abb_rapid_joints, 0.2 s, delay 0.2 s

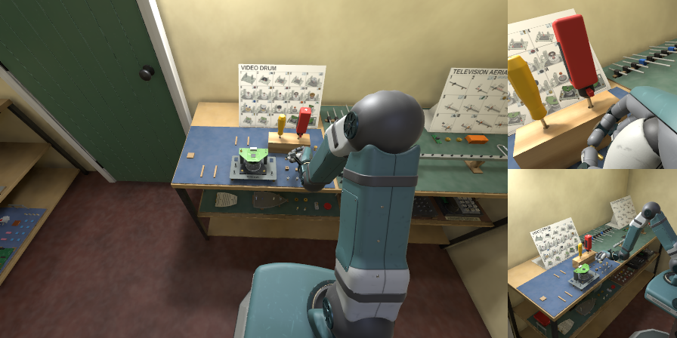R joints -10 34 131 -49 67, 599 136 89, 50 65 -57, 80 -60 0, 0, tips 18 38 106, 19 56 107, 7 45 63. Torso joints 571. Base. Head 10 53. Camera 13 186 729, 59 11 -80, 18 -98 0
MoveAbsJ [-10.3,34.0,131.4,-48.5,67.4], vmax, fine, tool0;
g_MoveTo 0.0;
Set_thumb [18.2,37.7,105.8];
Set_index [18.9,56.4,107.4];
Set_middle [6.6,44.6,63.2];
Set_torso [571.4];
Set_base [0.0,0.0,0.0];
Set_head [10.1,52.9];

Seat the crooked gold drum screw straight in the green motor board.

MoveAbsJ [-12.1,36.2,132.6,-58.4,73.6], vmax, fine, tool0;
g_MoveTo 0.2;
Set_thumb [18.0,41.7,103.7];
Set_index [19.5,53.1,105.3];
Set_middle [6.6,44.6,63.6];
Set_head [10.0,52.9];
